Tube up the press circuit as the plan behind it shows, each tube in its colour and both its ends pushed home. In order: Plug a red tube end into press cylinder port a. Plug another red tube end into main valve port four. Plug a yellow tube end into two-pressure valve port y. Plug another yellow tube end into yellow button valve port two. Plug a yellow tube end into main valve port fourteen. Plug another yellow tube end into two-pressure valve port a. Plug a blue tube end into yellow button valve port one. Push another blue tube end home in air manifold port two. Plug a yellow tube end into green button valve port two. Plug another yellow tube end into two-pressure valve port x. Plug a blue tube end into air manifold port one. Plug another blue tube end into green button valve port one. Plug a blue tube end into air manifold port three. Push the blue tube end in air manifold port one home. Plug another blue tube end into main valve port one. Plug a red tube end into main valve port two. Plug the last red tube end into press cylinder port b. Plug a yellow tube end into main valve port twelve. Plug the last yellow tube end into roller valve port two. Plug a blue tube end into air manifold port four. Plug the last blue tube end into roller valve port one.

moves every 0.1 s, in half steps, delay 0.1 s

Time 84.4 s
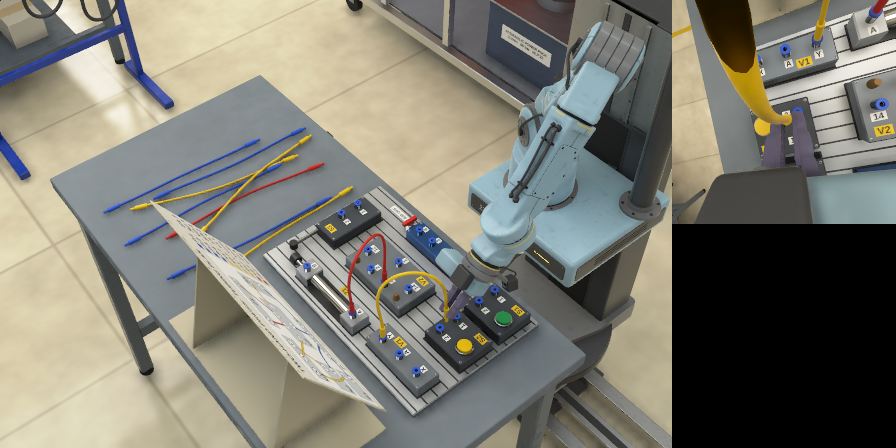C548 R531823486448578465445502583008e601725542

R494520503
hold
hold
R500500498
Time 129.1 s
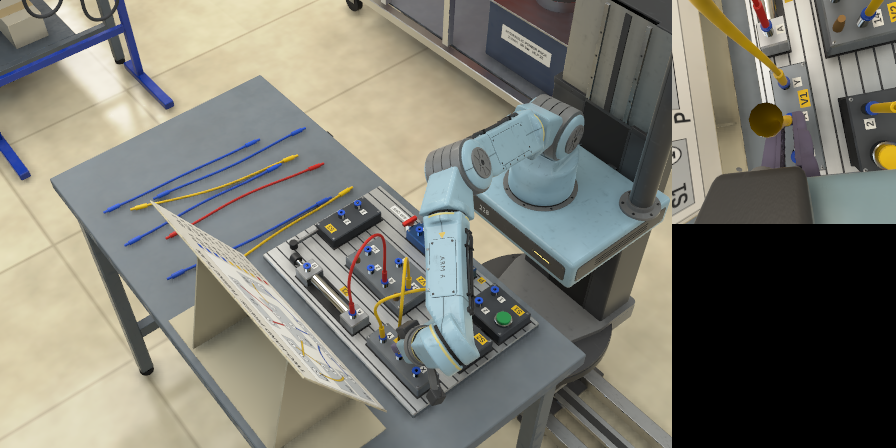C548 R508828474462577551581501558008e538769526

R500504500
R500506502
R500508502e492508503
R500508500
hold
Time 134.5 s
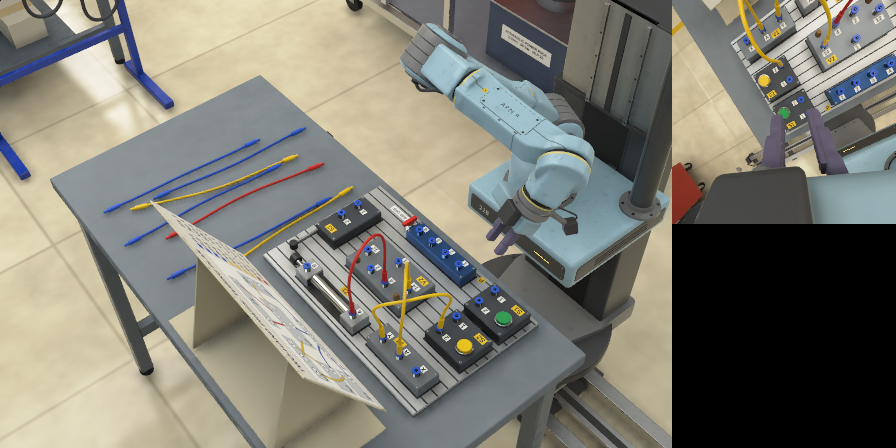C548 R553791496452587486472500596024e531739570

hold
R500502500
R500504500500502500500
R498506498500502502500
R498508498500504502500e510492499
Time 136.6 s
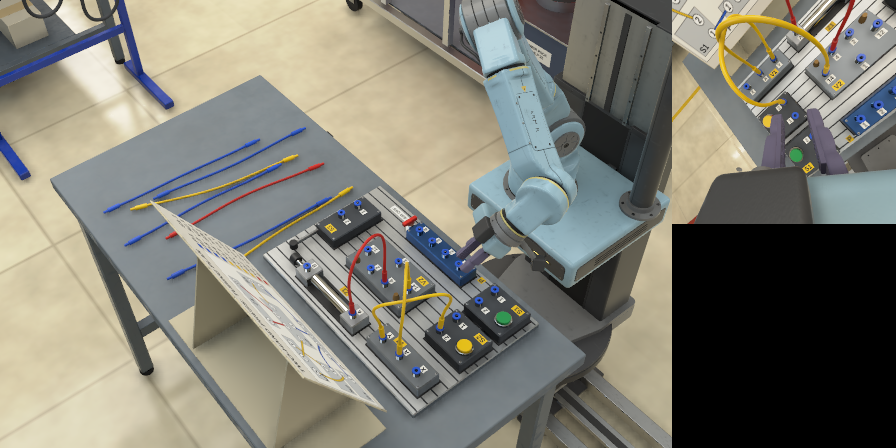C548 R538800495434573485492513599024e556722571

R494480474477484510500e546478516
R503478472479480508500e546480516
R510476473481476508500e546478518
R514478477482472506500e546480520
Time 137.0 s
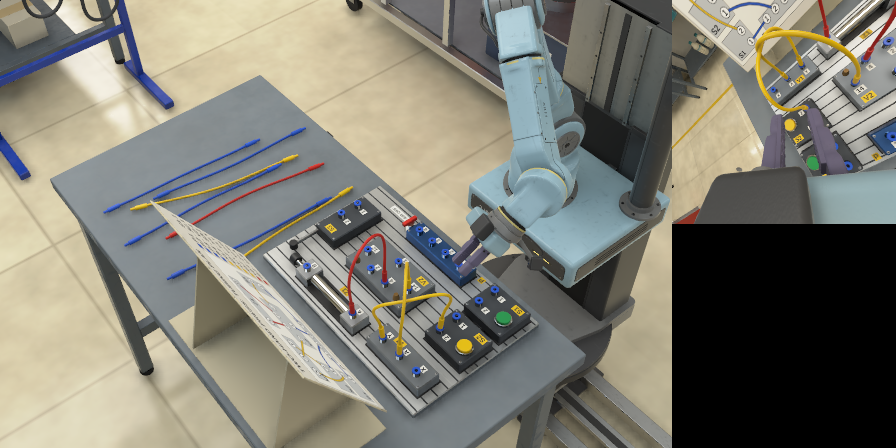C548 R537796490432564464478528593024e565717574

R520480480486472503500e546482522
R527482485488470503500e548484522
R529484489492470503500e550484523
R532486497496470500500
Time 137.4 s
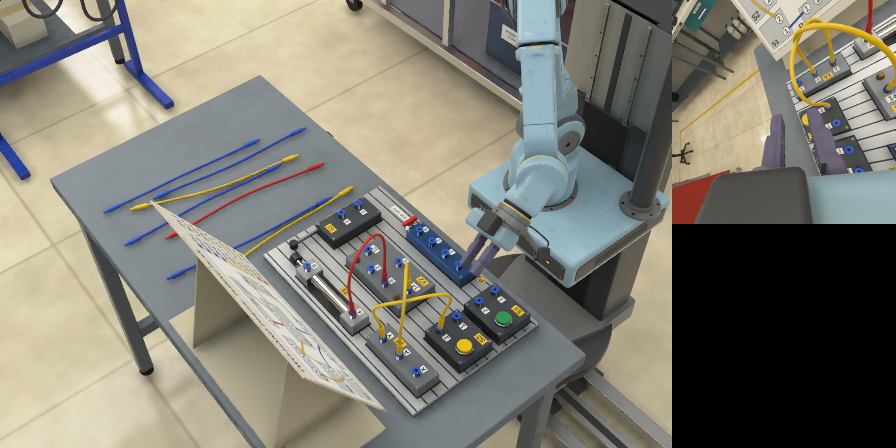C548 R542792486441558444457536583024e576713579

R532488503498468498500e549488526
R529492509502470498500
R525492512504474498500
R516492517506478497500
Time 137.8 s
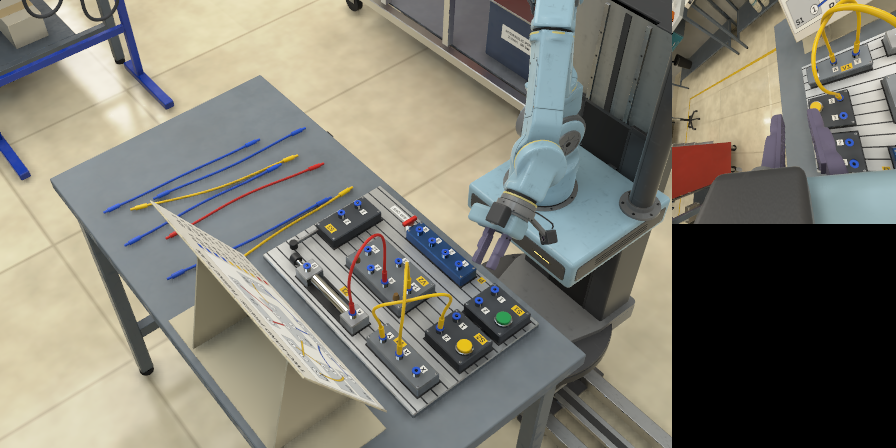C548 R548789487455558432440537571024e586710584

R508492519508480497500
R502492522508484497500
R496492526510488497500
R493492533512490499500
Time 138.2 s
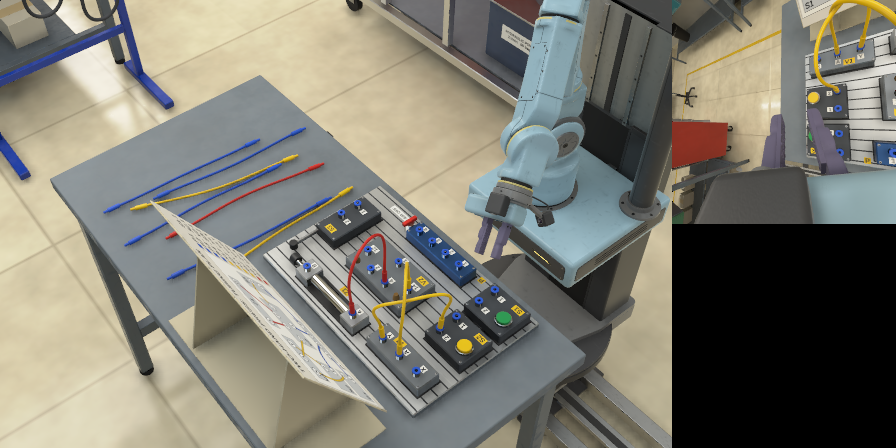C548 R550787491466563430432534565024e593709588

R489494535512492499500e520498520
R488496539514494499500
R486496547518496496500
R485496550516498499500e518500520
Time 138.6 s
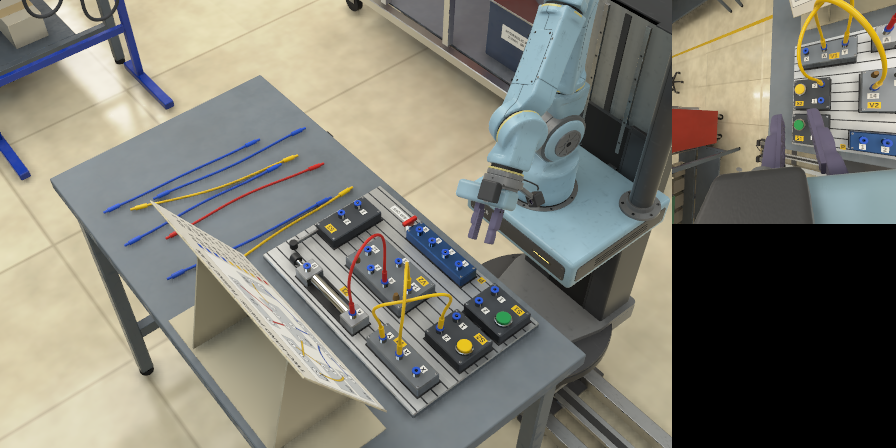C548 R548786499470570435428528564024e599709592

R483498550516500499500
R485498552518502498500e516500519
R483498554518504498500
R483498552518504498500
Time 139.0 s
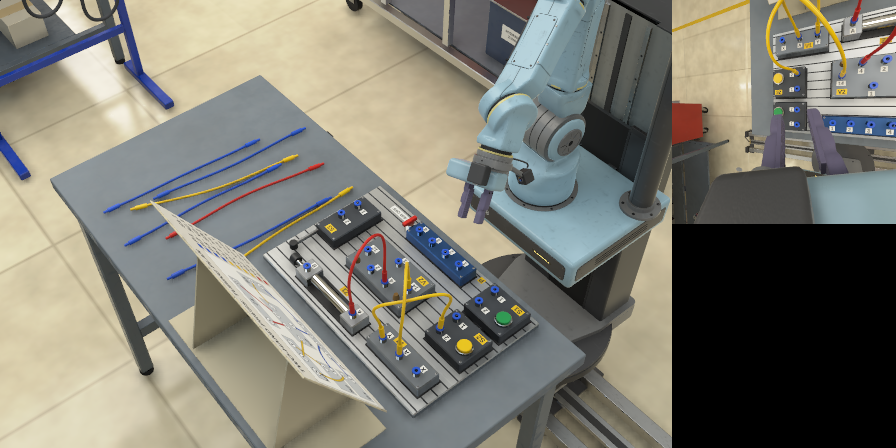C548 R544785510471578445429521567024e603709597

R483496552518506500500e514502517
R485496552516508501500
R487498549514508499500
R486496547514508499500e509500513
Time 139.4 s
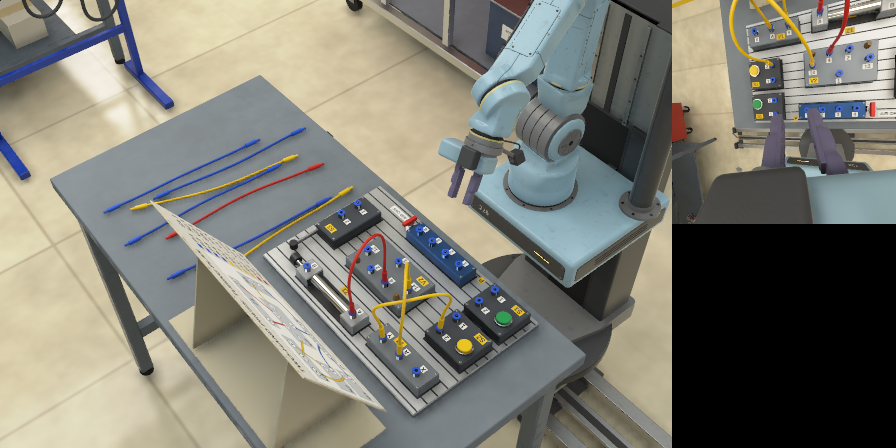C548 R541785522469584456433513573024e607709600

R486496543514506501500
R488496539512506501500
R491496537510508501500e507502511
R493496533508508499500
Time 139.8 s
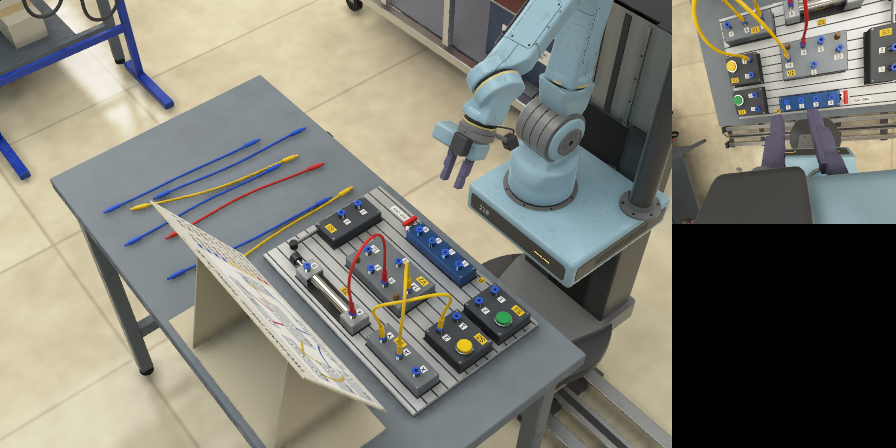C548 R538784532467588466437506577024e609710603

R493496529508506499500
R492496523508504501500
R496498518506504501500
R497500512
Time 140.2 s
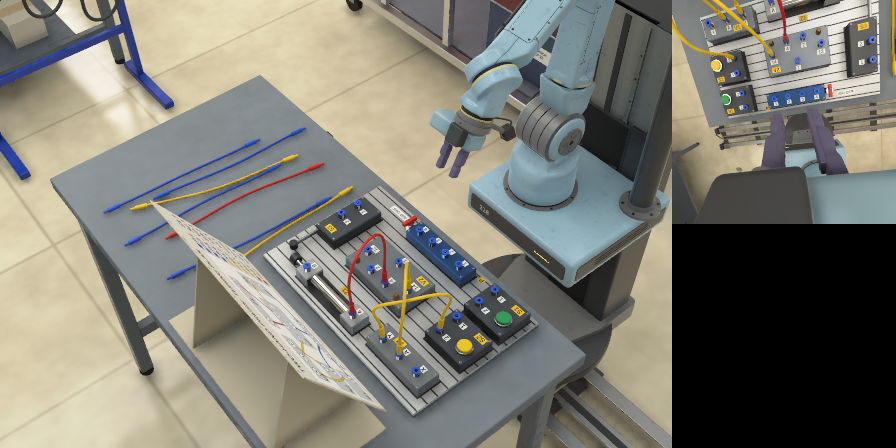C548 R537783538465590473440501580024e611710604

R499500506e497502506
hold
hold
hold
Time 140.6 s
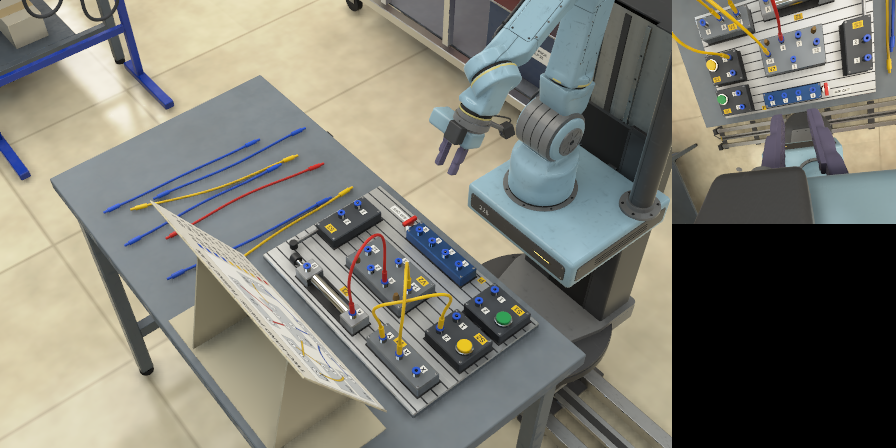C548 R536783539465590474441500581024e611710605

R486504519503500494500
R469508539509502489500
R453514559513502485500
R446518571514500481500
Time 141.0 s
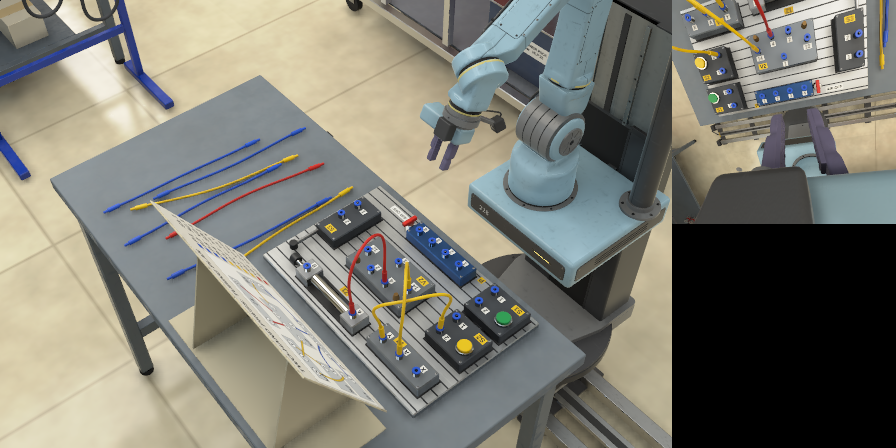C548 R532784545470593478441500581024e609710605

R439522578516500478500
R437522578516502478500
R437524580516502478500
R439524580516500478500
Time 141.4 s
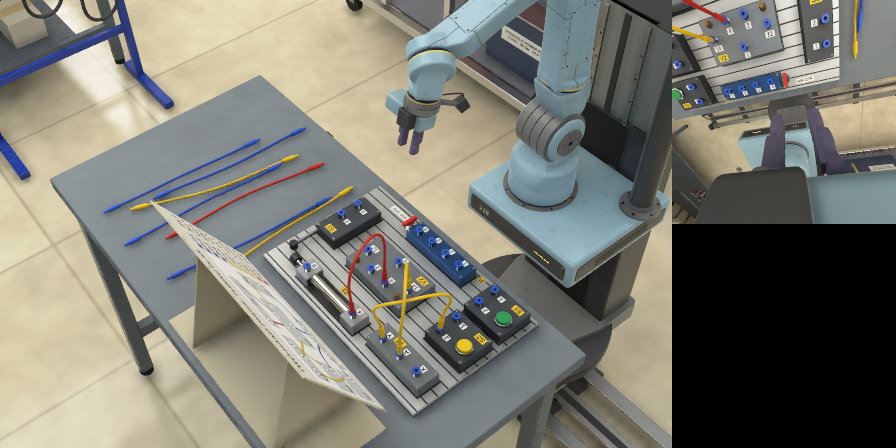C548 R519789562486598489442500581024e598709599

R439526580516500478500
R439528578516502478500
R443528576516502478500
R445528575516500478500
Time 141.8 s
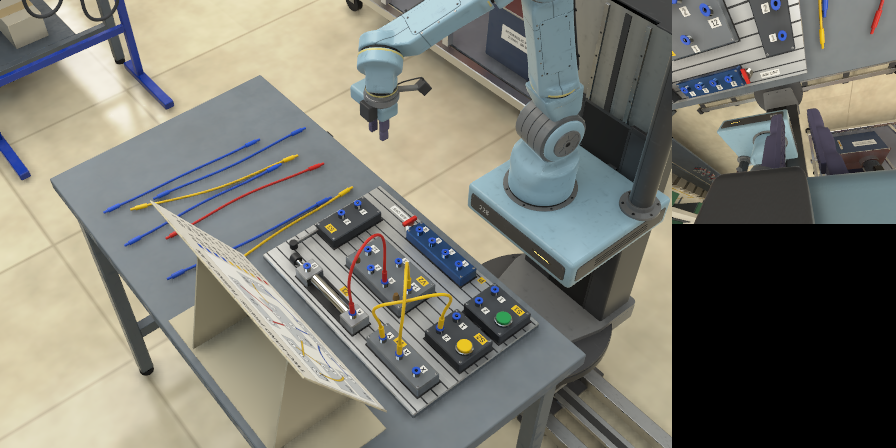C548 R505795580502600501443501582024e581711592

R443528578516500478500
R441528578516502478500
R443528578516502478500
R445526577514502481500
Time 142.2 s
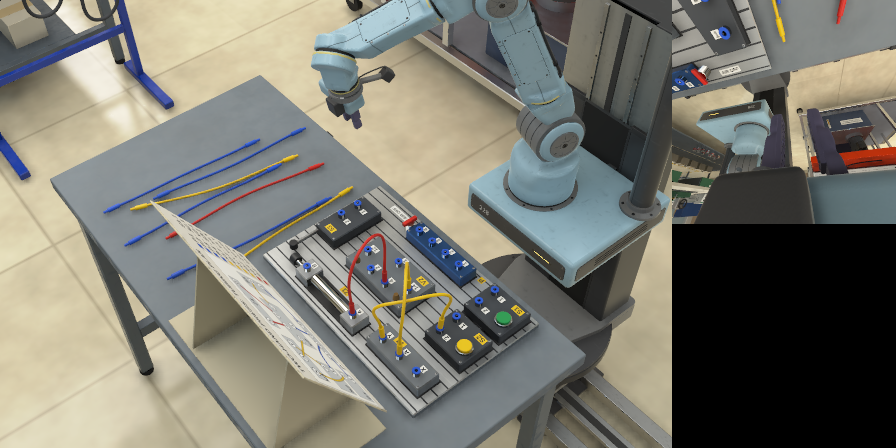C548 R493801597520597513443501582024e560717588

R445526577514502481500
R443528578514500481500
R443528578512500481500
R443526578512502483500
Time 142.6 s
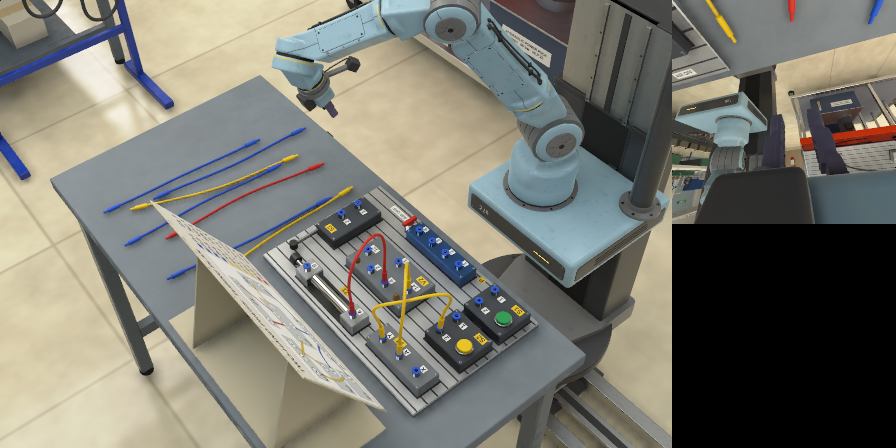C548 R480807614534591522444501583024e540727588

R441530578514502481500
R441534578514502479500
R445540575514502479500
R450546571516502478500
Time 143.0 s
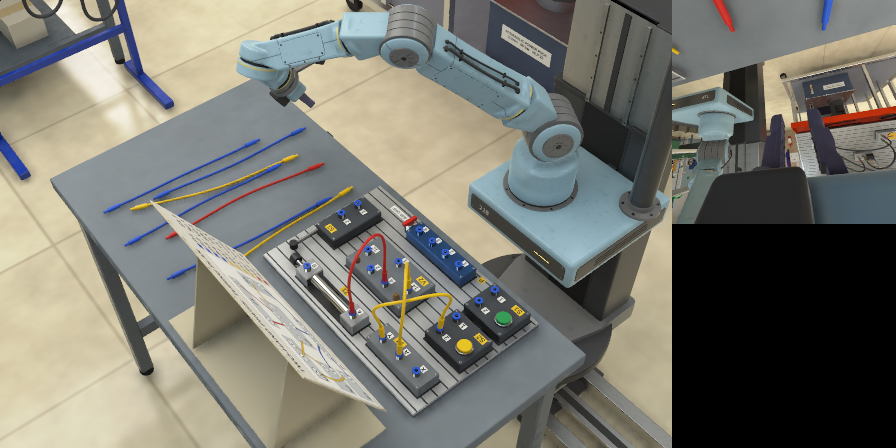C548 R466815633550581531446501584024e516750595

R457560560518502476500
R466572547516500476500
R481578528512500481500
R495578509509500487500
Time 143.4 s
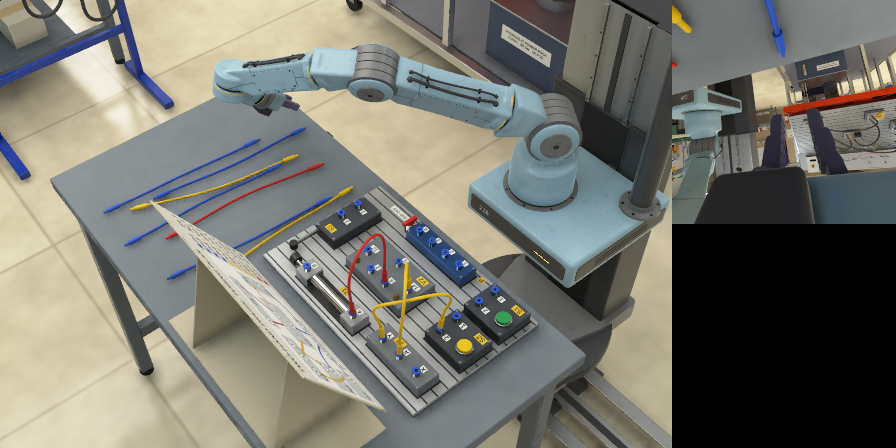C548 R459827643562568539447500585024e504770599

R502564500505500493500
R502546498
R502522500502500500500
R500506498
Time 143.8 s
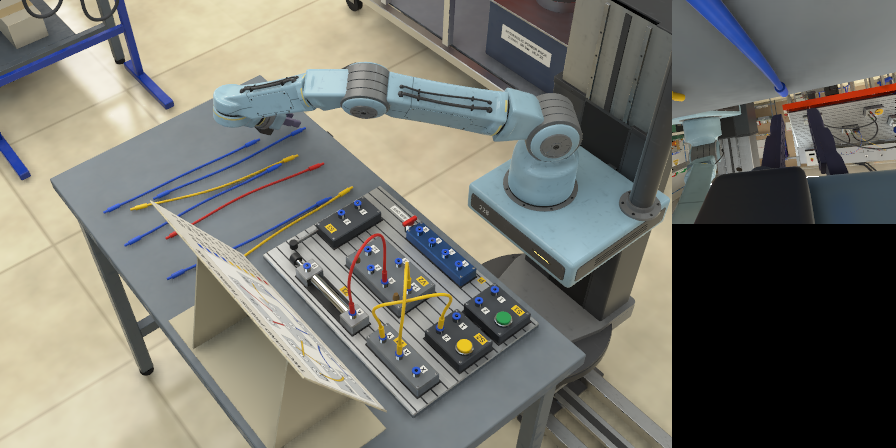C548 R459840644565564541447500585024e500781600

hold
R500500500
hold
R502506498
R504514498
R504522498
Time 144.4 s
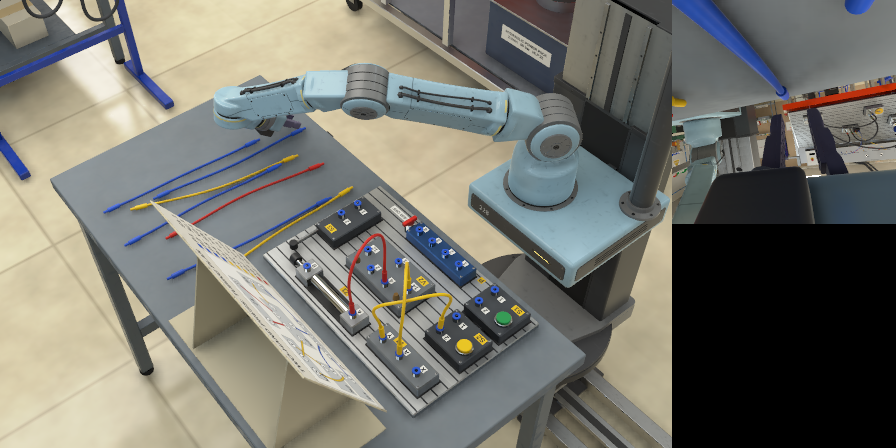C548 R459841644565564541447500585024e500782599

R502526498
R500524500
R500516500
hold
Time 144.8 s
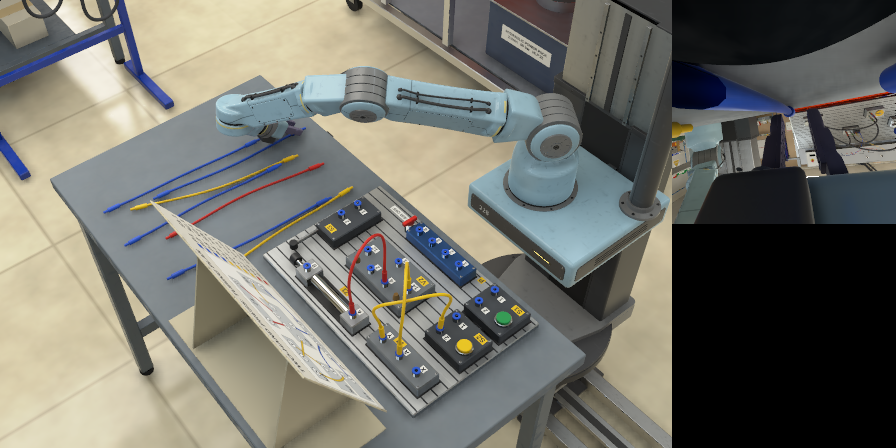C548 R460846643565564541447500585024e499784599

hold
R500502500500500500476
hold
hold
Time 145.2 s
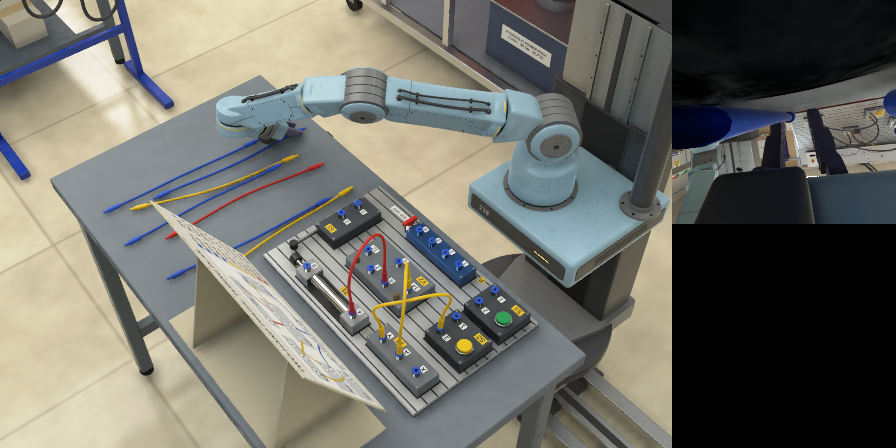C548 R460846643565564541447500585021e499784599

hold
hold
hold
hold
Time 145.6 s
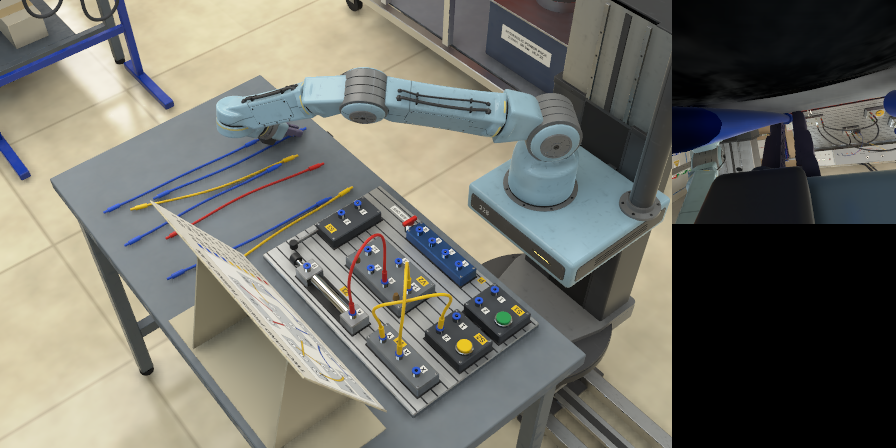C548 R460846643565564541447500585009e499784599

hold
R496484500495500507500
R492466499491500513500
R490442499488502519500
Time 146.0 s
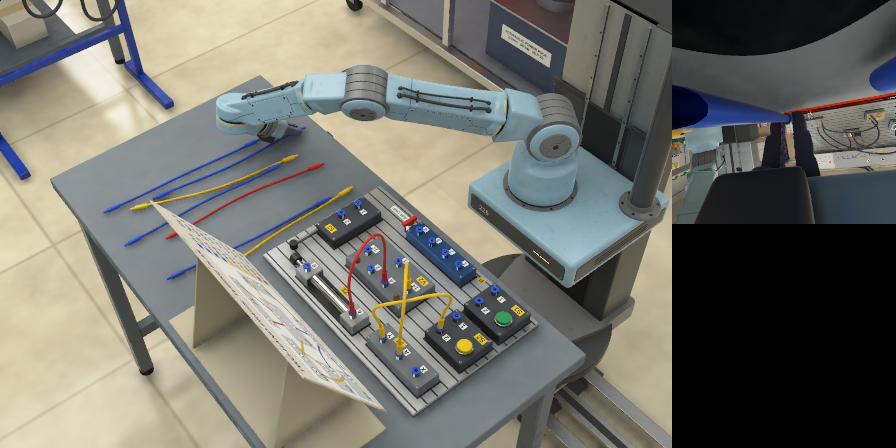C548 R459844643563567540447500585009e499782600

R487428495484502524500
R487418493482504524500
R487414489482504520500
R486412483483506516500
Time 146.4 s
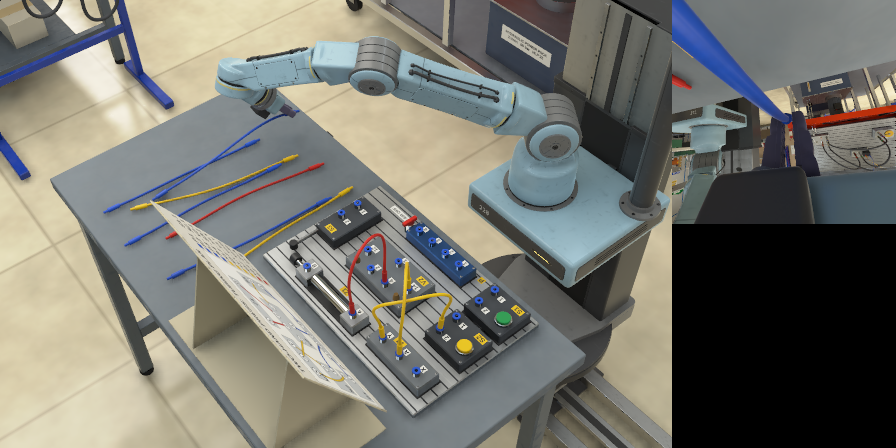C548 R456828642551581529449501586009e505768602

R490410479485506513500
R492412475485506511500
R493416471483508512500
R495426470479510512500
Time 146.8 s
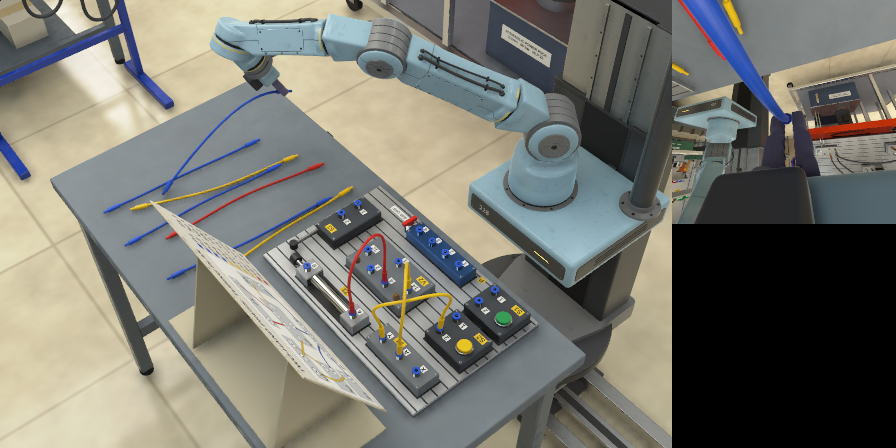C548 R454806636543589515453507588009e511758605

R497436472477512510500
R500448474475514510500
R500462476473514509500
R502468480472516507500
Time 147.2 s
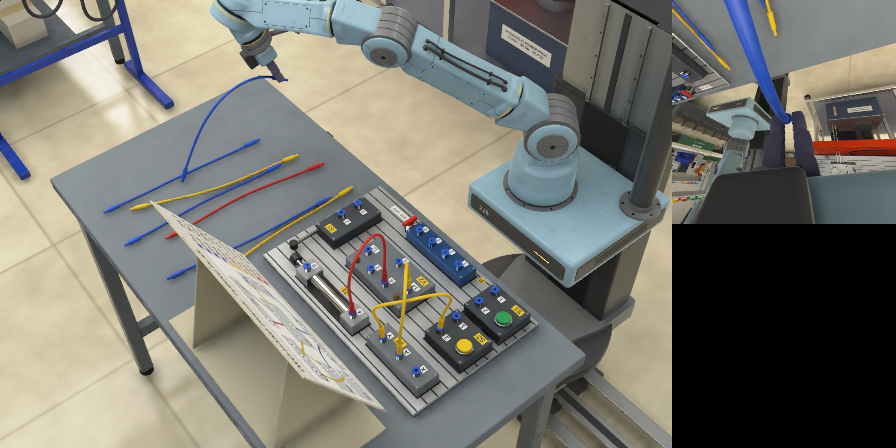C548 R453795630537593498459518589009e513755608

R502472482472516507500
R504476482472516505500
R506478481472516505500
R506480481472514507500
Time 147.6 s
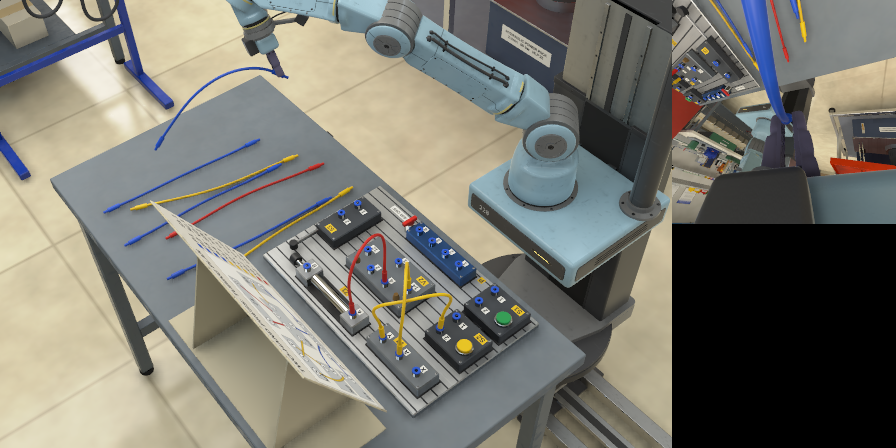C548 R454789626531591474469535588009e515753614

R508480477472516507500
R508484477474516504500
R510488479474516506500
R514490479475516508500
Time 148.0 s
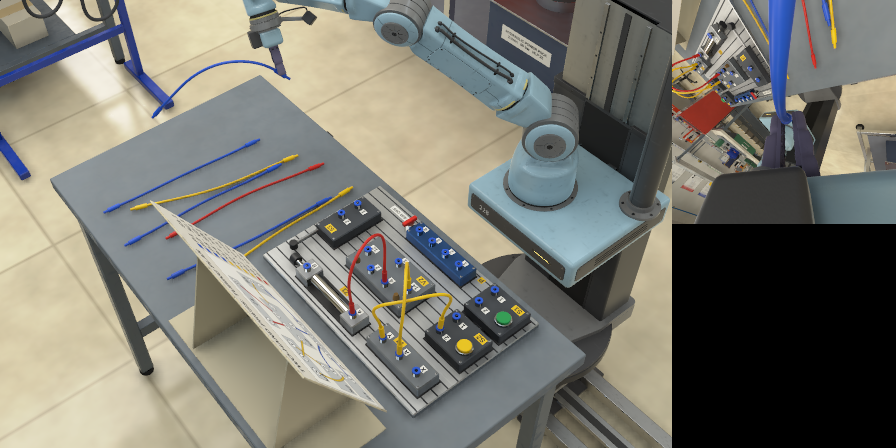C548 R456785621523585453477552582009e519748615

R518492474475516508500
R519496472477514510500e532460477
R523496470477514516500
R527496465482516522500
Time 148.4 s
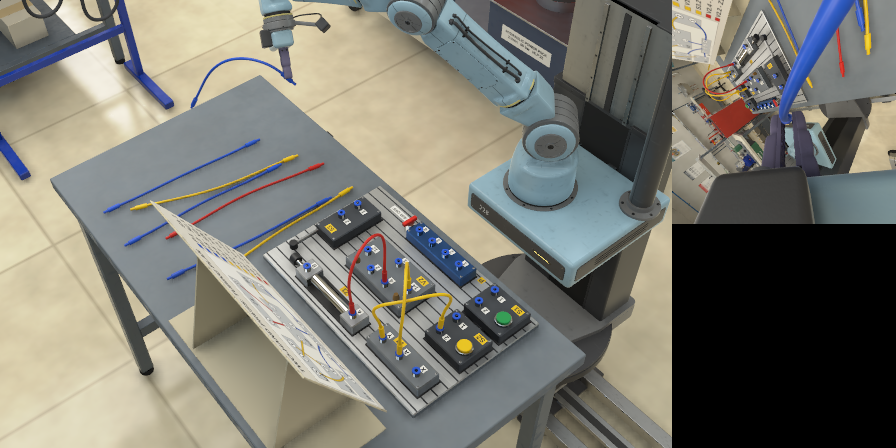C548 R460784615510576435481565573009e526739612

R533496461486516523500
R536498456490516525500
R536498454492514527500
R539498448492514527500
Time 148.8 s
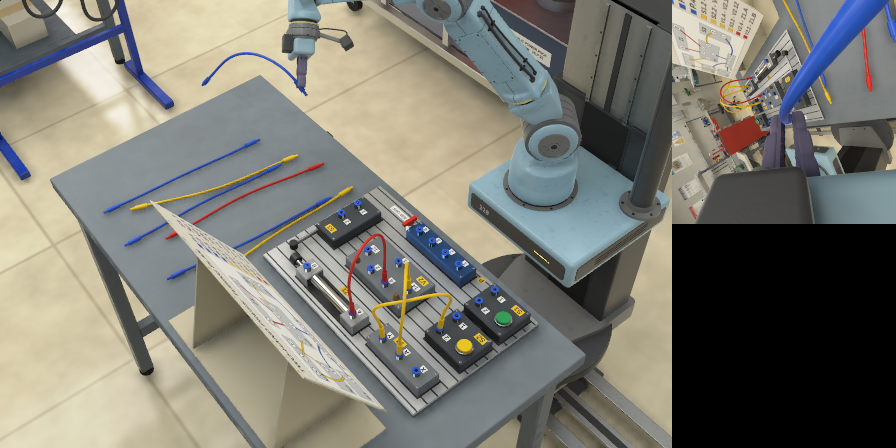C548 R468783605486567428476569569008e543725603

R545498444492514527500
R551498439494514527500
R552500437494514527500
R554500431498510524500
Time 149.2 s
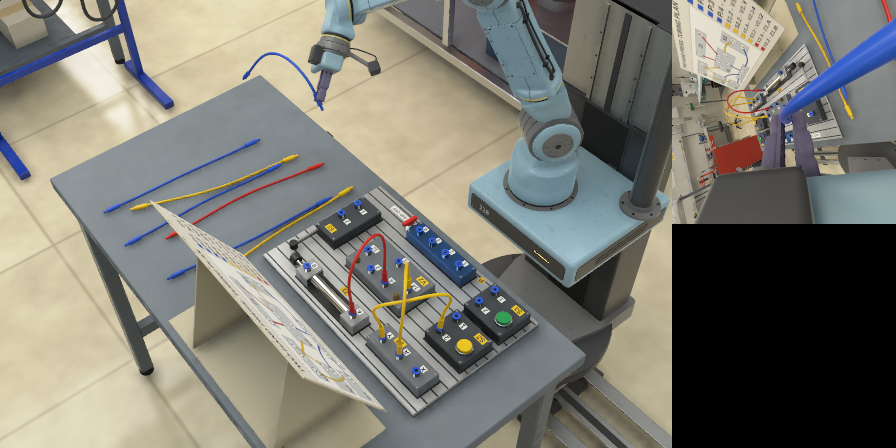C548 R477783593467560427471567568008e557717599

R554498429504508520500
R551500427511506515500
R549504427515504511500
R549510425517504506500
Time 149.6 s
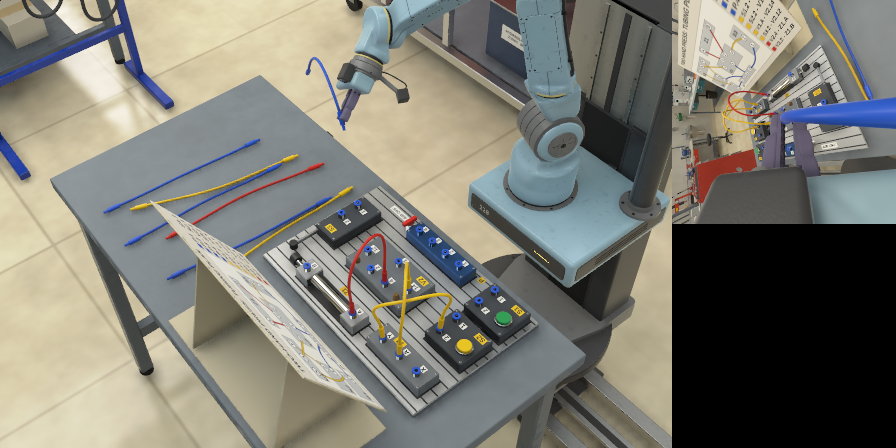C548 R490783575454558432465558573008e581710597

R547512427519502506500
R548514429520502504500
R551518427520502504500
R550520429518500504500
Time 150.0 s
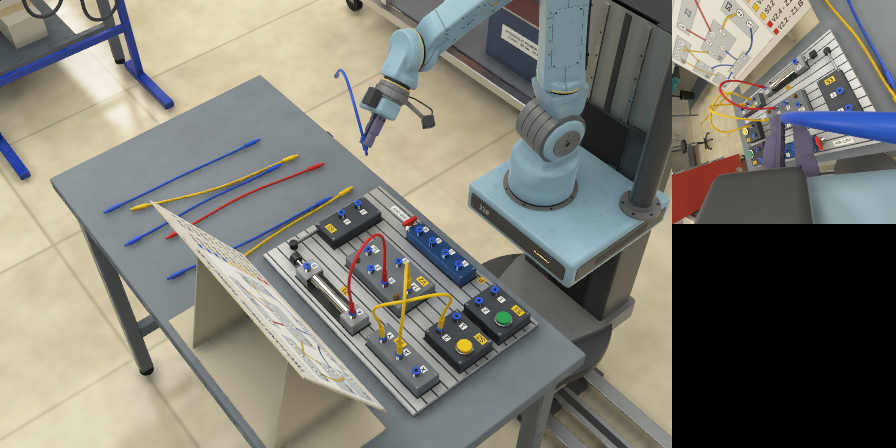C548 R499786561451564441465547581008e591709599

R550520429516500504500
R548520433516500504500
R543520440516502502500
R532516453512502503500
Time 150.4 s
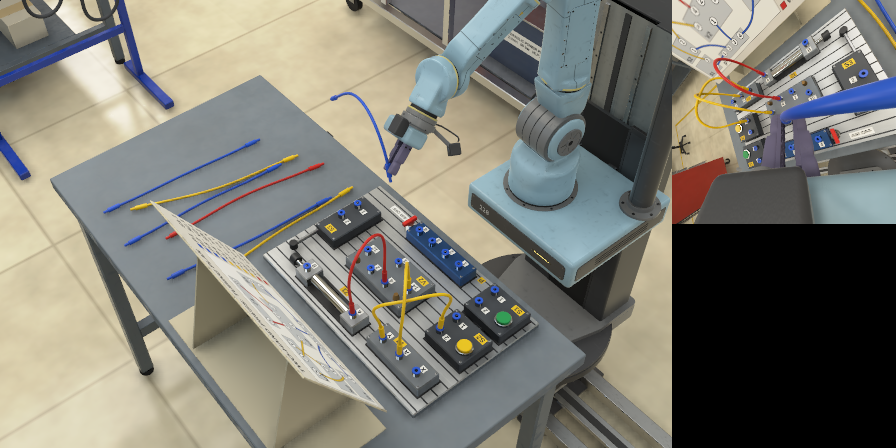C548 R511791544449571451464534587009e598709599

R519510466506500501500
R510504483
R502500496502500500500
hold
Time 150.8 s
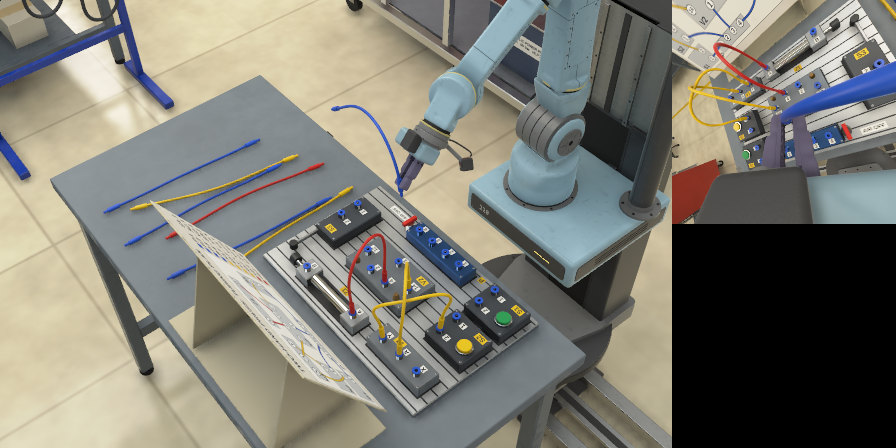C548 R514792540448572454464531588009e598709598

R500500500
hold
R500500500
hold
hold
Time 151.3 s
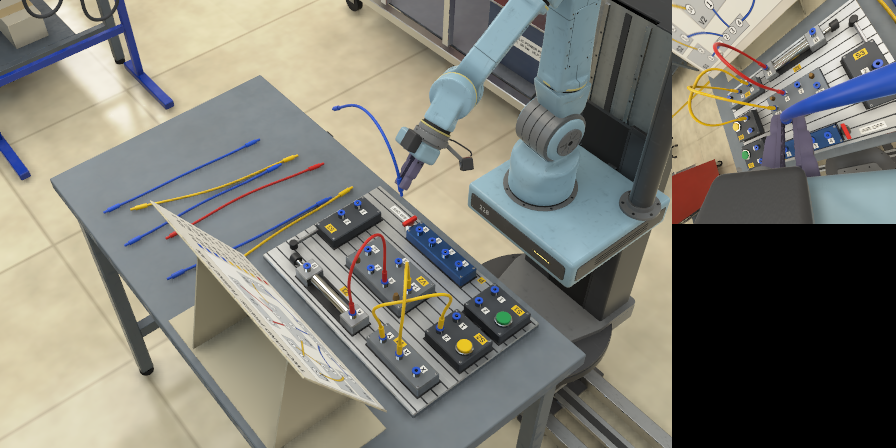C548 R514792540448572454464531588008e598709598

hold
hold
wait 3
R511500487
R519502472502500502500
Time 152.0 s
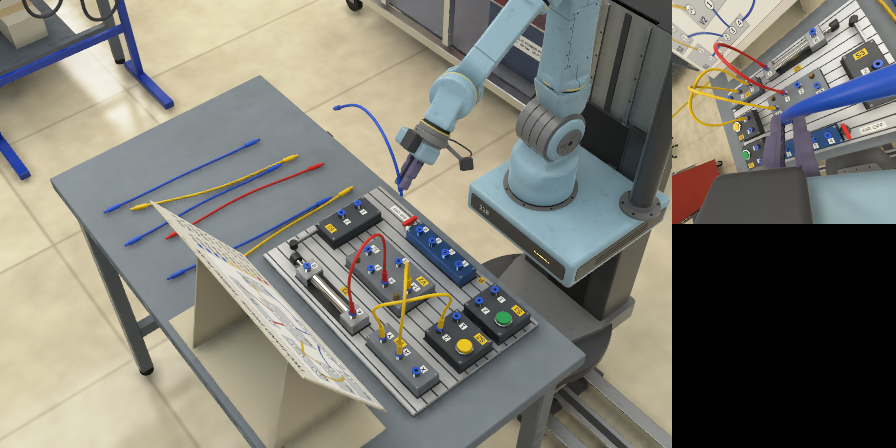C548 R514792540448572454464531588008e598709598

R521502470504500502500
R518502474
R518502476502500500500
R518502474504500502500
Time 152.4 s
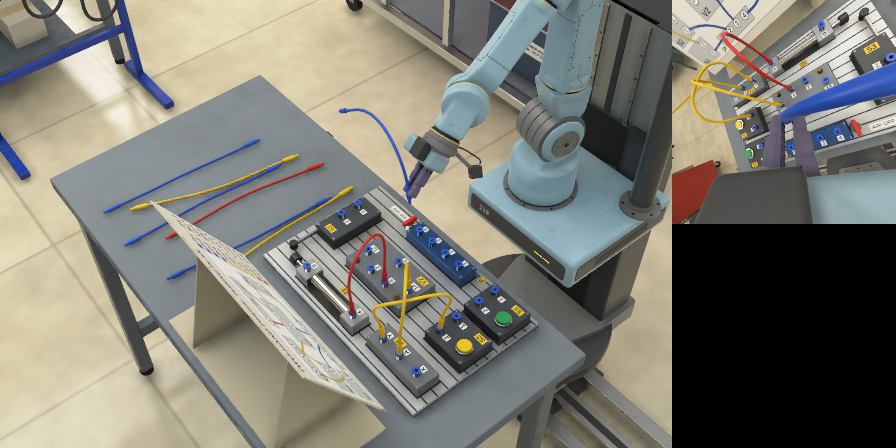C548 R518793534447572455464529589008e600709596

R518502474
R518504474504500500500
R518504474504500500500
R518506474
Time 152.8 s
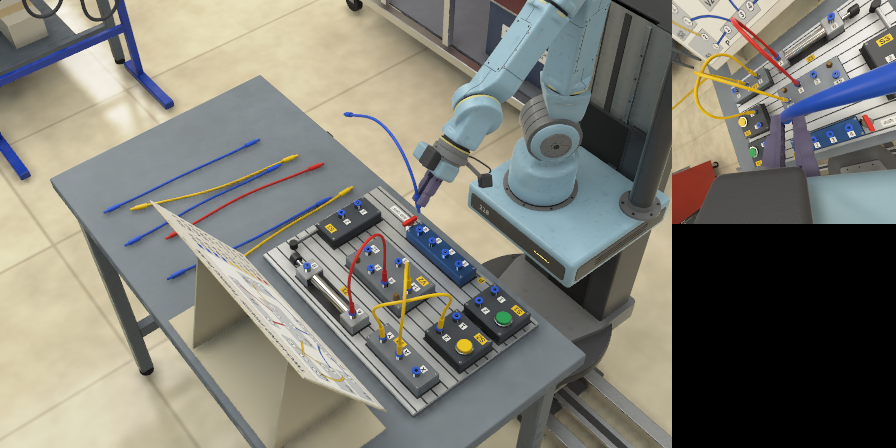C548 R522793528447573457464526590008e604709589

R520506476502500502500
R519508472504500502500
R523510468504500502500
R525514464504500502500
